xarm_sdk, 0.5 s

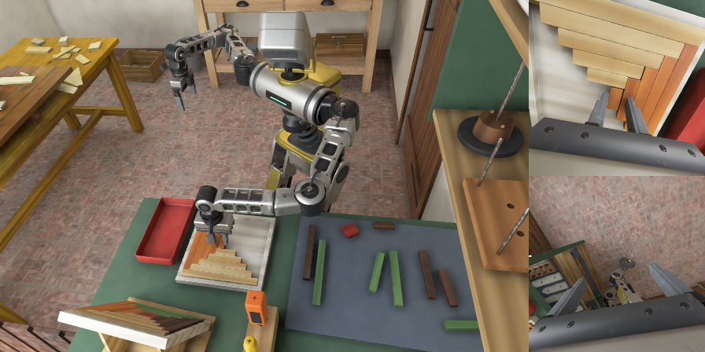R 199 -453 175, 0 0 -100, -87 -50 0, 110. L 515 105 47, 0 0 -100, 58 -82 0, 30. Base. Camera 828 750 1049, -44 -53 -72, -71 70 -8
right.set_servo_cartesian([198.6, -452.6, 174.6, 179.9, 0.1, -60.1])
right.set_gripper_position(850)
left.set_servo_cartesian([514.7, 104.7, 46.9, -179.8, -0.2, 35.4])
left.set_gripper_position(230)
base.move(0.0, 0.0, 0.0)

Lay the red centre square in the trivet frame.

right.set_servo_cartesian([198.5, -452.6, 174.6, 179.9, 0.1, -60.1])
left.set_servo_cartesian([513.6, 104.9, 63.2, -179.8, -0.2, 35.4])
